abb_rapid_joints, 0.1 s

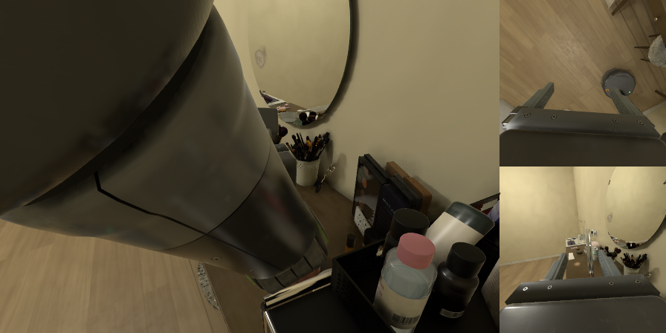R joints -59 84 97 -142 -69 25, 305 -503 325, 83 55 5, 56 -83 -1, 60. L joints -45 144 41 -22 91 143, 470 640 566, 0 0 -100, 0 -100 0, 110. Torso joints 804. Camera -22 -661 484, 80 33 -49, 33 -94 -9
T_ROB_R: MoveAbsJ [-58.6,84.4,96.9,-141.6,-68.6,25.1], vmax, fine, tool0;
T_ROB_R: g_MoveTo 60.2;
T_ROB_L: MoveAbsJ [-45.4,143.6,41.3,-21.7,90.7,143.3], vmax, fine, tool0;
T_ROB_L: g_MoveTo 110.0;
Set_torso [804.4];

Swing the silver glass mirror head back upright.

T_ROB_R: MoveAbsJ [-60.7,84.1,96.0,-142.0,-74.7,25.0], vmax, fine, tool0;
